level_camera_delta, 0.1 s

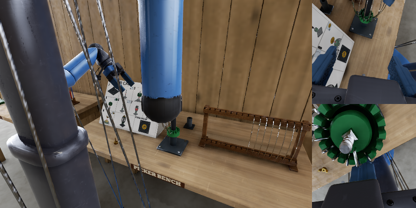R 26 324 694, 0 100 0, 65 0 -76, 1. L -151 252 813, 64 74 -21, -32 0 -95, 94. Base. Camera 1309, -1 40 92, 100 3 0

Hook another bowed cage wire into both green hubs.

R500502500500500500499 L500500500
